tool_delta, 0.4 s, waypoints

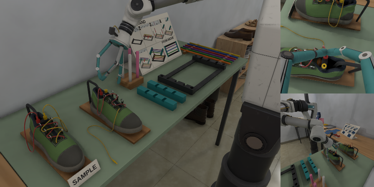R -149 432 783, -43 74 -53, -55 25 80, 83, tips 0 -5 199, 4 3 198, -116 67 180. Camera 1419, 0 54 84, 100 -1 0

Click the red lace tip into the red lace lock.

R500500500500500500502t500490500i511506501m517491512
